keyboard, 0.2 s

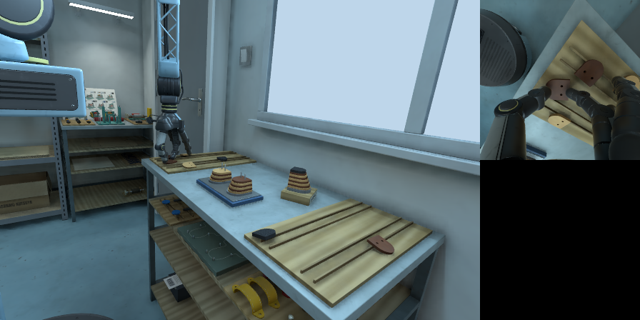R -272 265 1001, 0 100 0, 34 0 94, 26, tips 0 -29 176, 30 101 173, 0 21 178, -30 105 171. Base. Camera 307, 2 25 97, 100 -7 0

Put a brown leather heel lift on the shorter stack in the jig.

> r7 x15 ring 0 -5 3
